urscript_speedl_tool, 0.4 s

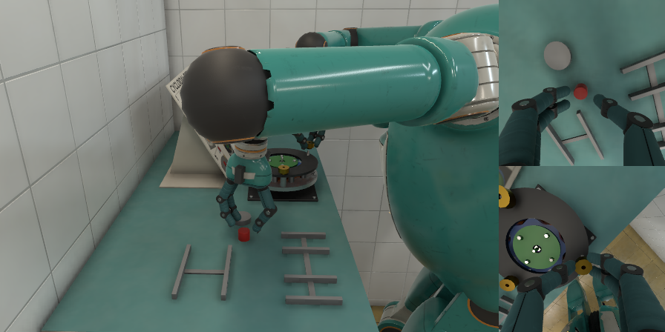R 151 344 957, 3 100 3, 74 -4 67, 16, tips 0 -17 144, 12 15 146, -12 17 146. L -9 409 677, -6 100 4, 87 7 -49, 34, tips 0 26 146, 12 -25 146, -12 -25 147. Base. Camera 452, 0 39 92, 100 0 0

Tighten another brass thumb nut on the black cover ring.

speedl(in_tool([0.006, -0.003, 0.013, 0.00, 0.00, 0.00]), a=5) # right
rq_move(254) # right
set_thumb([0.000, 0.000, 0.000]) # right
set_index([0.000, 0.000, 0.000]) # right
set_middle([0.000, 0.000, 0.000]) # right
speedl(in_tool([0.001, -0.001, 0.045, 0.00, 0.00, 0.00]), a=5) # left
rq_move(186) # left
set_thumb([0.000, 0.000, 0.000]) # left
set_index([0.000, 0.000, 0.000]) # left
set_middle([0.000, 0.000, 0.000]) # left
set_base([0.000, 0.000, 0.000])
